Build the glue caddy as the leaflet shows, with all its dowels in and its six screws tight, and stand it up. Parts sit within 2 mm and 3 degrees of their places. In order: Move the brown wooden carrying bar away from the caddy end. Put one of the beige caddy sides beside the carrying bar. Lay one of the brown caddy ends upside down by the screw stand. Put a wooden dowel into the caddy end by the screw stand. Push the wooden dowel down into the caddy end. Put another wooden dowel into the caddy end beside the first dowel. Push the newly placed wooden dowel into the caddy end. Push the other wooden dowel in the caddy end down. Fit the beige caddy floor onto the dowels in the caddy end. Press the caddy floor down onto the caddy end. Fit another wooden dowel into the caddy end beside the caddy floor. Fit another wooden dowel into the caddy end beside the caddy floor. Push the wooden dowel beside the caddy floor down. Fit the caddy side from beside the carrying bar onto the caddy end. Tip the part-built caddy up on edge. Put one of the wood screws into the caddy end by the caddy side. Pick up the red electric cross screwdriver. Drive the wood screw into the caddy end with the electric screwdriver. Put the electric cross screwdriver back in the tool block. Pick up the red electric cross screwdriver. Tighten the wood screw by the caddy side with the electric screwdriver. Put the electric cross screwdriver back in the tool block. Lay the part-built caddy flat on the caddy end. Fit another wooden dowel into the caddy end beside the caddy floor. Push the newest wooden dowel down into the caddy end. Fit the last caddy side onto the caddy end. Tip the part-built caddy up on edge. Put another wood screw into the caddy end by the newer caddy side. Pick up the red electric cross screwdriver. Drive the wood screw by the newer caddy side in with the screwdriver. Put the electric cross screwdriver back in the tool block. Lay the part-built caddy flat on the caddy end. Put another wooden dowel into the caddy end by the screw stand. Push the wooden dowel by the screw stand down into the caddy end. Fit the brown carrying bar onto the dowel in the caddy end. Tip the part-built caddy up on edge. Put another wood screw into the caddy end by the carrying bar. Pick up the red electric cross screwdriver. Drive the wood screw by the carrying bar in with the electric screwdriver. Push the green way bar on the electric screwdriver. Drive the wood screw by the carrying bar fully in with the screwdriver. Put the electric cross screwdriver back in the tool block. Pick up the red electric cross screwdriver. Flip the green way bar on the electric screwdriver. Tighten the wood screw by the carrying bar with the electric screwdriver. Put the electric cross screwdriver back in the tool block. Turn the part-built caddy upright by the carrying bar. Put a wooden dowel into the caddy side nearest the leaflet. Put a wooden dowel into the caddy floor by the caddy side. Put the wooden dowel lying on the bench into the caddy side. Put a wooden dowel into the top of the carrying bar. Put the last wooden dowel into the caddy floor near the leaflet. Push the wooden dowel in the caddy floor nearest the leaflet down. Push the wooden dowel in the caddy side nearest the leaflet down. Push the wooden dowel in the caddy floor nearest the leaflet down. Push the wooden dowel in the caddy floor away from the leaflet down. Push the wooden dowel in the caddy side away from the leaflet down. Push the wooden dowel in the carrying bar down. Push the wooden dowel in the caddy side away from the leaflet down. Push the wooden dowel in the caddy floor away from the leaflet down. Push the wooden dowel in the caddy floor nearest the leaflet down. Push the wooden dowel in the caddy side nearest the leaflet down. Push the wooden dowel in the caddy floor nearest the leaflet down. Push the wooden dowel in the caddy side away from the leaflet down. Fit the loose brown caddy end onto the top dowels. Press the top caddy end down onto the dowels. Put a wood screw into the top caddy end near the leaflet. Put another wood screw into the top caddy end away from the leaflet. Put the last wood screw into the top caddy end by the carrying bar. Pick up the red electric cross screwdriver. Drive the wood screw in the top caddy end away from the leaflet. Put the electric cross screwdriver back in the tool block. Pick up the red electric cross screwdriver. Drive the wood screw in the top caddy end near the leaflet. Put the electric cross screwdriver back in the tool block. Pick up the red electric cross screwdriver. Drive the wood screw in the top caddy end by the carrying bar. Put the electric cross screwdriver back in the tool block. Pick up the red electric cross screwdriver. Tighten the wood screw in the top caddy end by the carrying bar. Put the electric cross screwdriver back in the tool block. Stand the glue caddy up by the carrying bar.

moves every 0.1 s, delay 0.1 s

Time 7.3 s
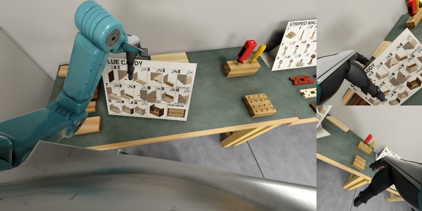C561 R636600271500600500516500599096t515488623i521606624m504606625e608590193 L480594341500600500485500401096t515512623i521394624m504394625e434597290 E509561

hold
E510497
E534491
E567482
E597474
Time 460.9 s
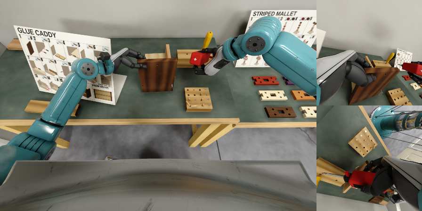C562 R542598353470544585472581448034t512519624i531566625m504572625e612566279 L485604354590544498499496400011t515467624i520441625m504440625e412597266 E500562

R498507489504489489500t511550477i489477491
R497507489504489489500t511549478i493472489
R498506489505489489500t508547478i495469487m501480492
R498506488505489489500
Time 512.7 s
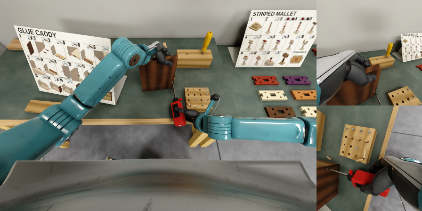C562 R523637317428540557552586505036t515520624i520570625m504571625e609577272 L511604358568574501504498400011t517465624i521438625m504439625e430591284 E500562

R496497504503500483500
R497497504503500482500
R497497504503500483500
R498497504502500489500
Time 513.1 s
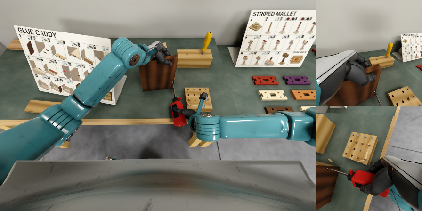C562 R523637317440555559571570508036t515520624i520570625m504571625e601580279 L511604358568574501504498400011t517465624i521438625m504439625e430591284 E500562

hold
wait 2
R499499505
R499499506 L501511497
R499499507
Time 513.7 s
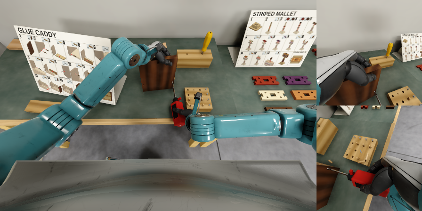C562 R523637317442557559574567508036t515520624i520570625m504571625e599580280 L511604358568574501504498400011t517465624i521438625m504439625e430591284 E500562

R498498508
hold
hold
hold
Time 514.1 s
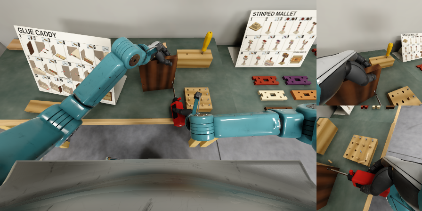C562 R523637317443557558574566508036t513520624i520570625m504572625e599580280 L511604358567574501504498400011t517465624i520438625m504439625e430591284 E500562

hold
hold
hold
hold
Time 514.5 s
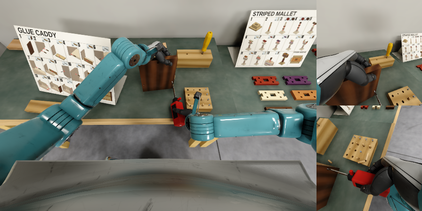C562 R523637317443558558575566508036t513520624i520570625m504572625e599580280 L511604358567574501504498400011t517465624i520438625m504439625e430591284 E500562

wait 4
Rt509534489
hold
hold
hold
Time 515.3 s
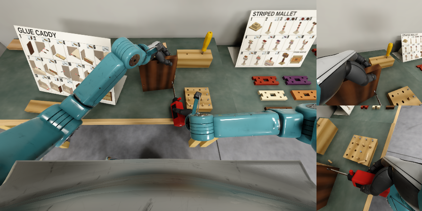C562 R523637317443557558574566508036t514520624i520570625m504572625e599580280 L511604358567574501504498400011t517465624i520438625m504439625e430591284 E500562

hold
hold
hold
hold
hold
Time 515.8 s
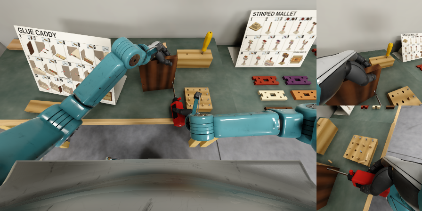C562 R523637317443557558574566508036t514520624i520570625m504572625e599580280 L511604358567574501504498400011t517465624i520438625m504439625e430591284 E500562

hold
hold
hold
hold
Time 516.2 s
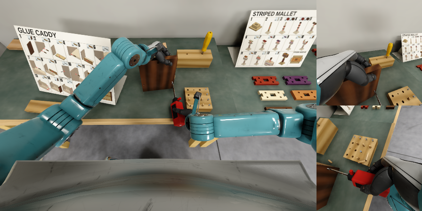C562 R523637317443557558574566508036t514520624i520570625m504572625e599580280 L511604358567574501504498400011t517465624i520438625m504439625e430591284 E500562

hold
hold
hold
hold
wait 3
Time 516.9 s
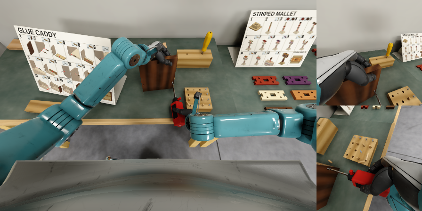C562 R523637317443557558574566508036t514520624i520570625m504572625e599580280 L511604358567574501504498400011t517465624i520438625m504439625e430591284 E500562

hold
hold
hold
hold
hold
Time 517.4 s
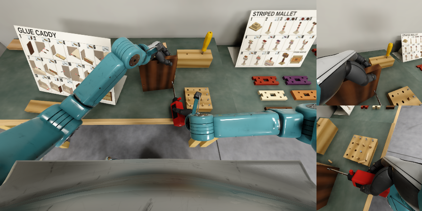C562 R523637317443557558574566508036t514520624i520570625m504572625e599580280 L511604358567574501504498400011t517465624i520438625m504439625e430591284 E500562

hold
hold
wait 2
Rt509535488m500486495
hold
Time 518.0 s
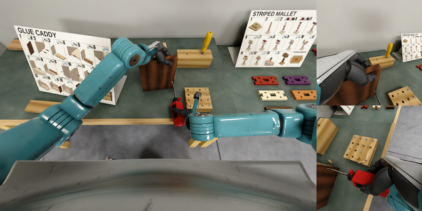C562 R523637317443557558574566508036t514520624i520570625m504571625e599580280 L511604358567574501504498400011t517465624i520438625m504439625e430591284 E500562

hold
hold
hold
hold
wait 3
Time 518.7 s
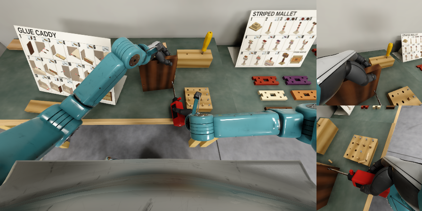C562 R523637317442557558574566508036t514520624i520570625m503571625e599580280 L511604358567574501504498400011t517465624i520438625m504439625e430591284 E500562

hold
hold
hold
hold
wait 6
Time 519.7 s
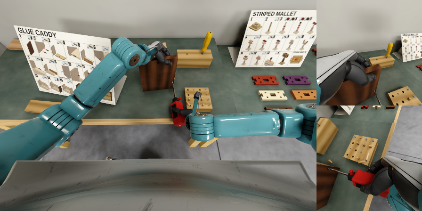C562 R523637317442557558574566508036t514520624i520570625m503571625e599580280 L511604358567574501504498400011t517464624i520438625m504439625e430591284 E500562

hold
hold
hold
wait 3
L501511496
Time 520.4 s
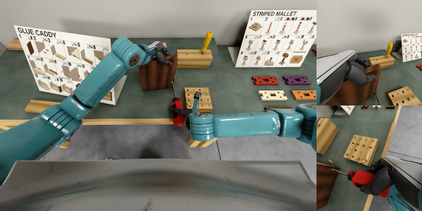C562 R523637317442557558574566508036t514520624i520570625m503571625e599580280 L511604358567574501504498400011t517464624i520438625m504439625e430591284 E500562

hold
hold
hold
hold
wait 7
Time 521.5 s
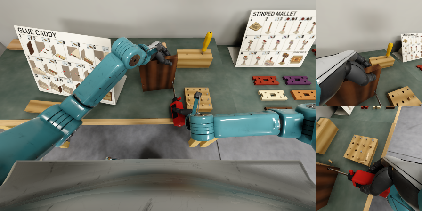C562 R523637317442557558574566508036t514520624i520570625m503571625e599580280 L511604358567574501504498400011t517464624i520438625m504439625e430591284 E500562

hold
hold
hold
hold
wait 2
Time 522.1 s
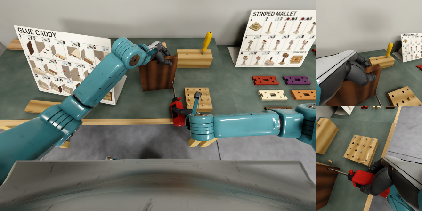C562 R523637317442557558574566508036t514520624i520570625m503571625e599580280 L511604358567574501504498400011t517464624i520438625m504439625e430591284 E500562

hold
hold
hold
hold
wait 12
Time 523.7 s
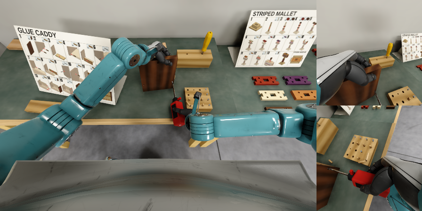C562 R523637317442557558574566508036t515520624i520570625m503571625e599580280 L511604358567574501504498400011t517464624i520438625m504439625e430591284 E500562

hold
hold
hold
hold
hold
hold
hold
Rt508534489
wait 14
R498497505502501495500
R498497504502501489500
R497497504502500486500e478501515
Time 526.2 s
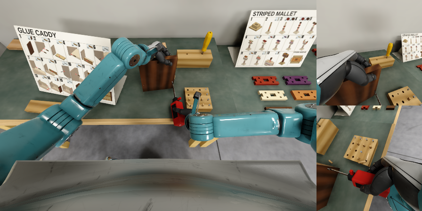C562 R523637317446560559578562509036t515520624i520570625m503571625e596581282 L511604358567574501504498400011t517464624i520438625m504439625e430591284 E500562

R497497504503500485500e475496520
R497497504503500486500e473493522
R496497504502500486500e472492521
R497497504502501486500t506535489e472492519
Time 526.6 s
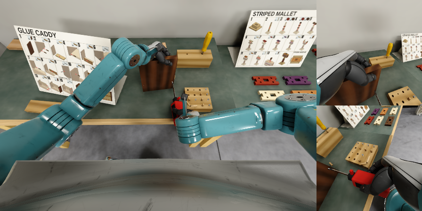C562 R523636317458567561588546511036t515520624i520570625m503571625e588579288 L511605358567574501504498400011t517464624i520438625m504439625e430591284 E500562

R498498504502501487500e474492516
R498498504502500492500e484494510
hold
hold
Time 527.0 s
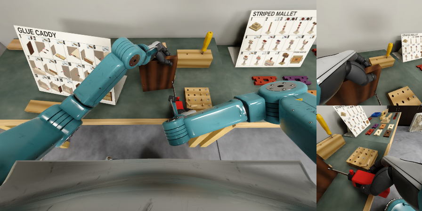C562 R523636317471573562595529511036t515519624i520570625m503571625e578577294 L511604358567574501504498400011t517464624i520438625m504439625e430591284 E500562

hold
hold
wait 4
R500499504500500507500e507493503
R501500505499500513500e515487504
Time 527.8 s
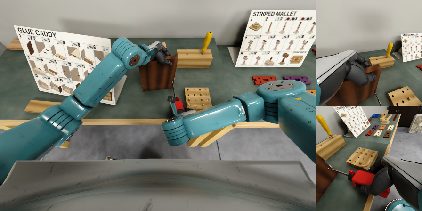C562 R522636317470572562595529511036t515519625i520570625m503571625e578577294 L511605358567574501504498400011t517464624i520438625m504439625e430591284 E500562

R501500505499500515500e520488500
R501500504499500515500
R500500504499500516500
R501500504498500517500
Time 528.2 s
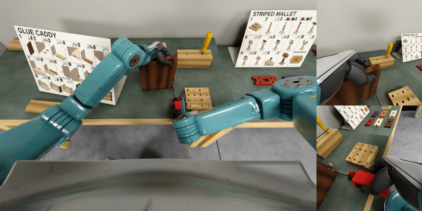C562 R523637317455565561586551510036t514519625i520570625m503571625e588573293 L511605358567574501504498400011t517464624i520438625m504439625e430591284 E500562

R501500504498500517500
R501500504499500515500
R500499504500500510500
hold
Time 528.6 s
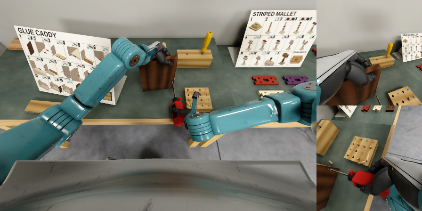C562 R523637317443557559575566508036t514519625i520570625m503571625e596571289 L511605358567574501504498400011t517464624i520438625m504439625e430591284 E500562

hold
hold
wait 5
R499499504500500507500
R500500504499500513500
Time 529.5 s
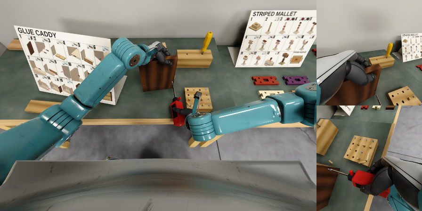C562 R523637317442557559574567508036t514519625i520570625m503571625e598571289 L511605358567574501504498400011t517464624i520438625m504439625e430591284 E500562

R501500505499500515500
R501500505499500515500
R500500504499500514500
R500500504499500514500
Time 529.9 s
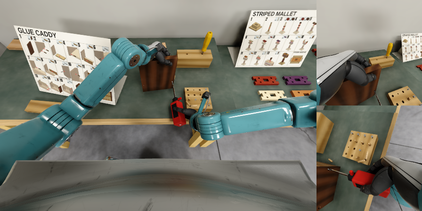C562 R523637317433547558561579506036t514519624i520570625m503571625e604570285 L511605358567574501504498400011t517464624i520438625m504439625e430591284 E500562

R500501504499500513500
R500501504499500512500
R499500504500500508500
hold
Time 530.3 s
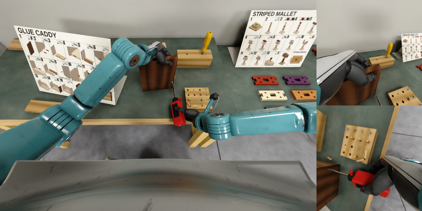C562 R523637317426535557545589504036t514519624i520570625m503571625e609569279 L511605358567574501504498400011t517464624i520438625m504439625e430591284 E500562

hold
hold
hold
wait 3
R498498504501500497500
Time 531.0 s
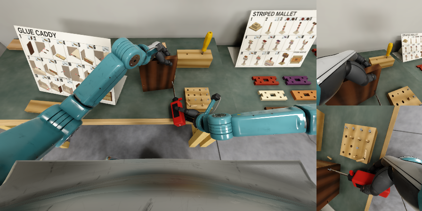C562 R523637317425535557545589505036t514519624i520570625m503571625e610569279 L511605358567574501504498400011t517464624i520438625m504439625e430591284 E500562

R498497504502500492500
R498497504502500489500
R498497504502500489500
R498497504502500488500
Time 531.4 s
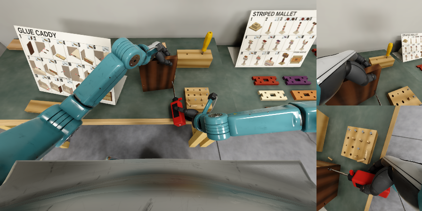C562 R523637317430543557556583506036t514519625i520570625m503571625e605570283 L511605358567574501504498400011t517464624i520438625m504439625e430591284 E500562

R497497504502500487500
R497497504502500486500
R497497504502500487500
R498498504502501492500
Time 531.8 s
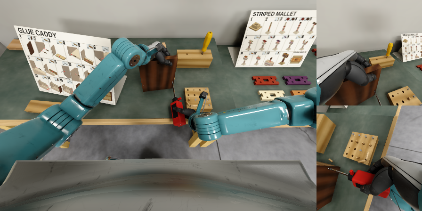C562 R523637317438553558569572508036t515519625i520570625m503571625e600570287 L511605358567574501504498400011t517464624i520438625m504439625e430591284 E500562

Rt507535488m502487496
hold
hold
hold
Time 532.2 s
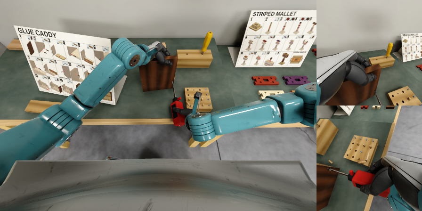C562 R523637317443557559574566508036t514519624i520570625m504571625e596571289 L511605358567574501504498400011t517464624i520438625m504439625e430591284 E500562

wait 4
R498497504501500495500
R497496504502500489500
R496497504503500486500
R497497504503500486500
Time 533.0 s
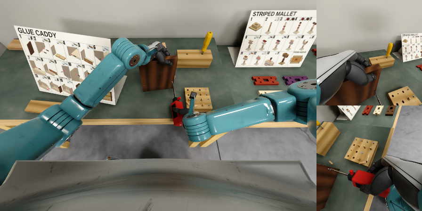C562 R523637317449562560581558509036t515520624i520570626m504571625e593571291 L511605358567574501504498400011t517464624i520438625m504439625e430591284 E500562

R497497504502500486500
R497497504502500486500
R497498504503500486500e473499511
R498498504503500488500e474495512
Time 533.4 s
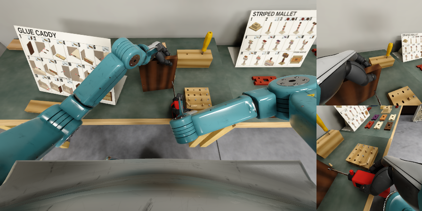C562 R523636317465571561592537511036t515520624i520570626m504571625e580573296 L511605358567574501504498400011t517464624i520438625m504439625e430591284 E500562

R499499504501500499500e493493506
R500500505499500511500
R502501504499500518500
R501501504499500520500
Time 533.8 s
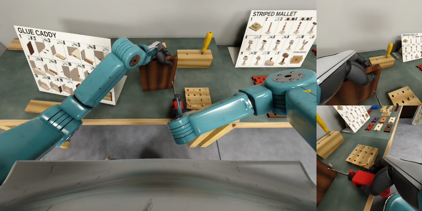C562 R523637317461569561590541510036t514520624i520570625m504571625e580571297 L511605358567574501504498400011t517464624i520438625m504439625e430591284 E500562

R501501504498500520500
R501500504498500519500
R501500504498500519500
R500501504498500520500
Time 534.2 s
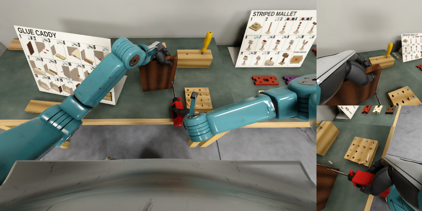C562 R523637317443557559574567508036t514520624i520570625m504571625e595569291 L511605358567574501504498400011t517464624i520438625m504439625e430591284 E500562

R501501505499500520500
R501500505499500520500
R500500505498500520500
R499500505498499518500
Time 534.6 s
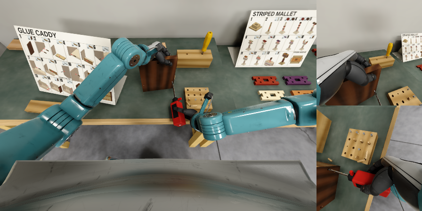C562 R523638317431543558556583505036t514520624i520570625m504572625e603568286 L511605358567574501504498400011t517464624i520438625m504439625e430591284 E500562

R499499505500499512500
hold
R499498505
hold
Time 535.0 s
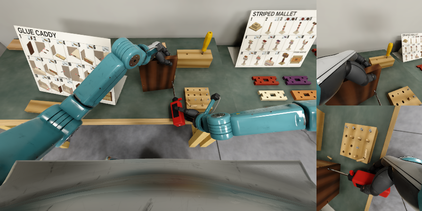C562 R523638317425534557545589505036t514520624i520570626m504572625e609568281 L511605358567574501504498400011t517464624i520438625m504439625e430591284 E500562

R499498505501500500500
R499497505502500494500t509535489
R498496505502500487500
R497496505503501483500
R497496505503501482500
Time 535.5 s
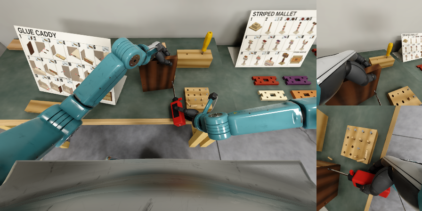C562 R523637318430543557556583506036t515520624i520570626m504571625e604568286 L511605358567574501504498400011t517464624i520438625m504439625e430591284 E500562

R497496505503500482500
R497496505503500482500
R497496505503500482500
R497496505503500482500
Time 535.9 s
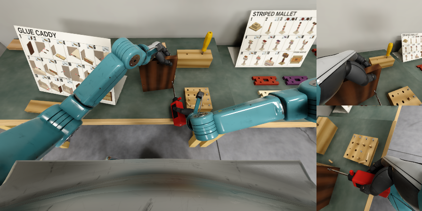C562 R523637317444558559576564509036t515520624i520570626m504571625e593569293 L511605358567574501504498400011t517464624i520438625m504439625e430591284 E500562

R497497504503500482500
R496497504503501482500
R496497504503501482500
R497497504503500485500
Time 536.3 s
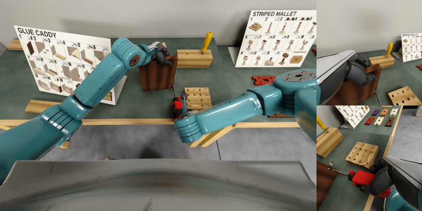C562 R523636317462569561591541510036t515520624i520570626m504571625e580570298 L511605358567574501504498400011t517464624i520438625m504439625e430591284 E500562

R499499504501500498500
R500500504500500511500
R501501505499500518500
R501501505498500519500
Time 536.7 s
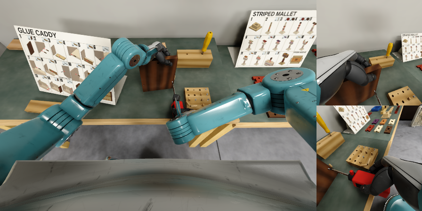C562 R523637317461569561590542511036t515519624i520570625m504571625e583570297 L511605358567574501504498400011t517464624i520438625m504439625e430591284 E500562

R501500504498501519500
R501500504499501520500
R501501504499500520500
R501501504498500520500
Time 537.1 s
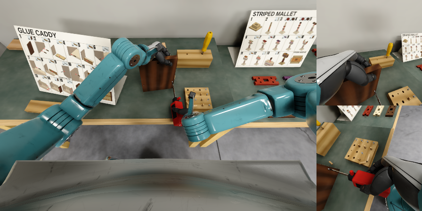C562 R523637317446560560578562508036t515519624i520570625m504571625e592569293 L511605358567574501504498400011t517464624i520438625m504439625e430591284 E500562

R501500505498500520500
R500500505498500520500
R500500504498500519500
R500500504499500518500
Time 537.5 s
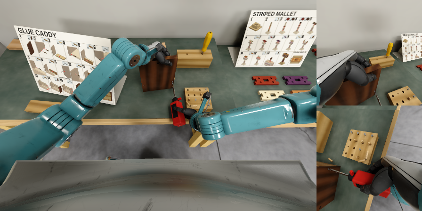C562 R523637318430543557556583506036t515519624i520570625m504571625e605567285 L511605358567574501504498400011t517464624i520438625m504439625e430591284 E500562

R500500504500500512500
R500499504
R499498504500500502500
hold
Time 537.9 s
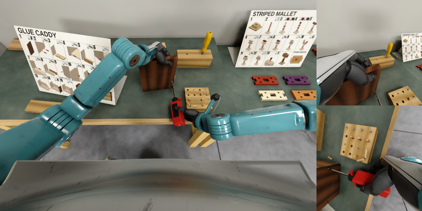C562 R523637318425534557545589505036t515519624i520570625m504571625e608567282 L511605358567574501504498400011t517464624i520438625m504439625e430591284 E500562

hold
R498497504501500494500
R498496504502500486500
R497496504503500483500
